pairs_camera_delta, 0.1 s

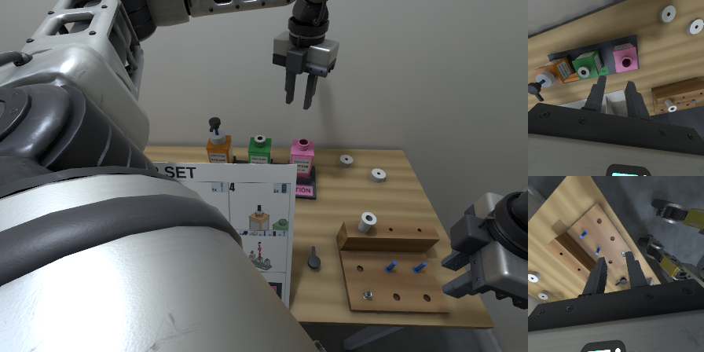R 271 143 342, 0 67 75, -41 68 -60, 30. L 75 -165 521, -1 66 75, 86 39 -34, 32. Base. Head 52 49. Camera 536, 0 -66 -75

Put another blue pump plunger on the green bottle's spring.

R: position x=-2 y=+3 z=+50 rotation rx=+0.5 ry=+7.6 rz=+8.6 | L: position x=+0 y=+0 z=+0 | base forward=+0 left=+0 turn_left=+0.0 | head pan=-0.1 tilt=-0.1
